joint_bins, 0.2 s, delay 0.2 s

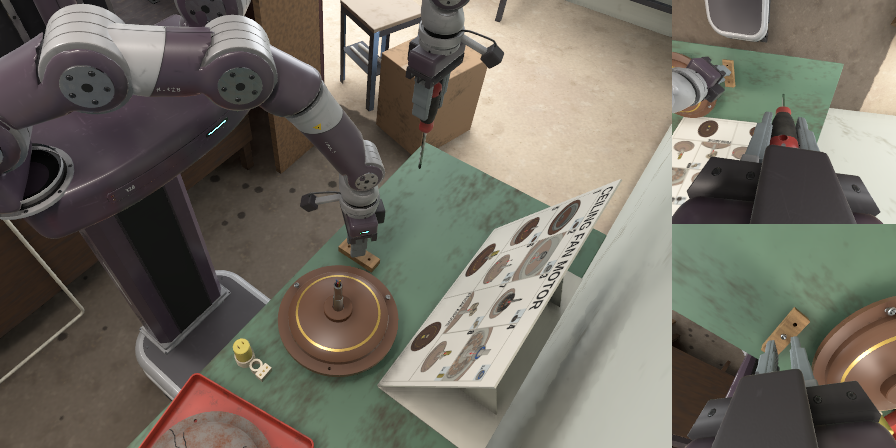R joints -51 68 20 62 1 30 1, 355 182 45, -1 0 -100, 77 -64 -1, 21. L joints 31 12 33 101 0 34 146, 361 370 271, 0 0 -100, 5 100 0, 33. Torso joints 853. Base. Camera 679 -282 865, -38 47 -80, 78 63 0

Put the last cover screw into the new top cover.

129 131 128 127 128 126 127 64 128 128 128 128 128 128 128 63 128 128 128 128
